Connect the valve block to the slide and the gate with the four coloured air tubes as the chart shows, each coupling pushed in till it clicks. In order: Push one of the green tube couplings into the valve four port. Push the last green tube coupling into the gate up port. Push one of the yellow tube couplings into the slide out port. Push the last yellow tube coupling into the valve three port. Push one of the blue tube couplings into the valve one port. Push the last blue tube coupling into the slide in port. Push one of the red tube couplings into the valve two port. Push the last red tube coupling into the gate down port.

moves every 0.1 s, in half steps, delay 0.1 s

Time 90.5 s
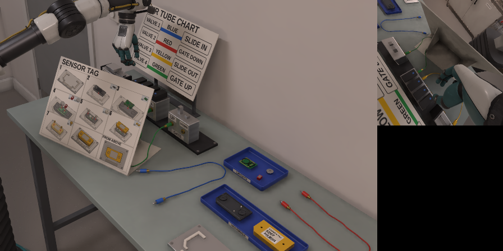C533 R454698654525593527458536416027t515526624i523568626m506568625r490540566l479539560e407640600

R482444513513536504500
R480442511513536504500
R480440511513536506500
R478438510513536508500
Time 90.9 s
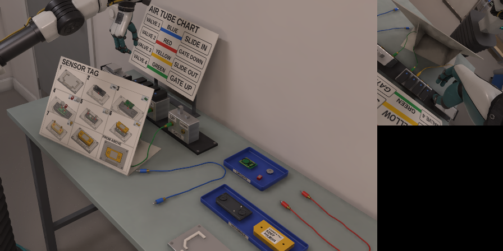C533 R450686658531591528435541437027t515526624i523568626m506568625r490540566l479539560e405638600

R478442508513532508500
R481452505511526506500
R487470502508516503500
hold
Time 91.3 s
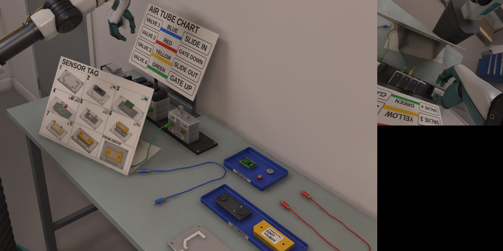C533 R447676660532590528422542454027t515526624i523568626m506568625r490540566l479539560e404637601

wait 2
R497496495500500500500
R495496495
B499499496
B494498486
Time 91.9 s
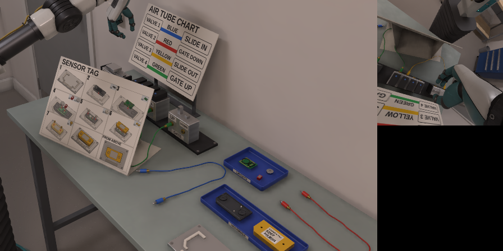C533 R447675660532590528420542457027t515526624i523568626m506568625r490540566l479539560e404636600

B488496472
B482494458
B477492445
B473491435
